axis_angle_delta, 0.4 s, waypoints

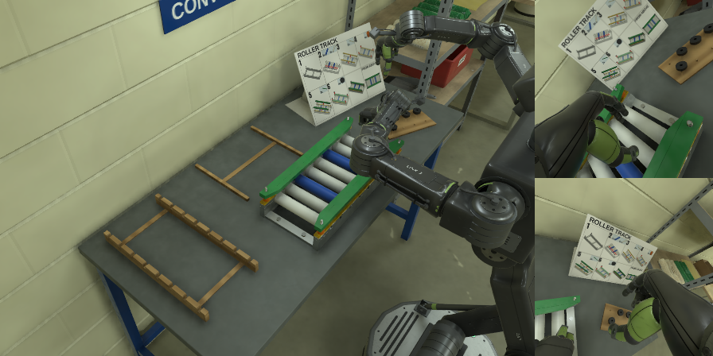R 563 -262 353, 0 0 -100, 77 -64 0, 34, tips 15 13 124, 15 81 126, 6 44 74, -10 40 66, -21 39 60. L 508 -173 156, 0 1 -100, -87 50 1, 53, tips 15 -13 124, 23 -81 126, 7 -80 125, -10 -40 66, -21 -39 60. Base. Camera -2 1027 1156, 45 -55 -70, -77 -63 0

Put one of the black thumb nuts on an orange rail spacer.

right position: 0.0 0.2 0.1; rotation: -0.65 -0.42 0.63 0.2; gripper: 3.4; thumb: 0.0 0.0 0.0; index: 0.0 0.0 0.0; middle: 0.0 0.0 -0.1; ring: 0.0 0.0 -0.1; little: 0.0 0.0 0.0
left position: 0.3 -0.7 -1.1; rotation: -0.85 -0.53 -0.07 0.3; gripper: 5.2; thumb: 0.0 0.0 0.0; index: 0.0 -0.1 0.0; middle: 0.0 0.0 0.0; ring: 0.0 0.0 0.0; little: 0.0 0.0 0.0
base: 0.0 0.0 0.0
